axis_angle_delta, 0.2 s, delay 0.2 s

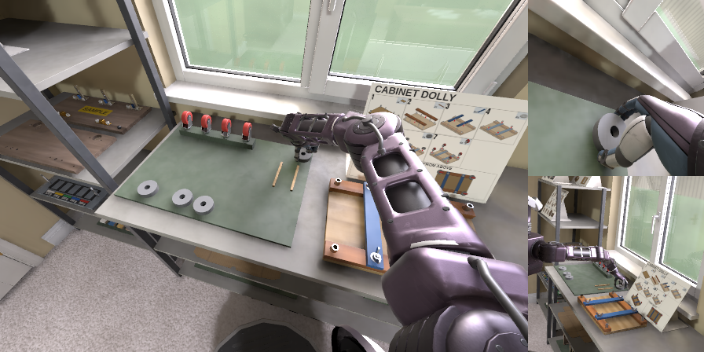R 641 -307 22, -1 0 -100, 49 -87 0, 53, tips 13 9 104, 20 74 105, 5 74 105, -8 33 54, -18 32 49. Base. Head -15 49. Camera 127 -22 559, 63 -17 -75, -26 -97 0

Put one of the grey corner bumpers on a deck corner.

position: 0.0 -0.1 0.2; gripper: 3.7; thumb: 0.2 2.5 -0.4; index: -0.1 -1.4 -0.1; middle: 0.0 -1.4 -0.2; ring: 0.0 0.0 -0.4; little: 0.0 0.0 -0.4
base: 0.0 0.0 0.0
head: 0.1 0.0
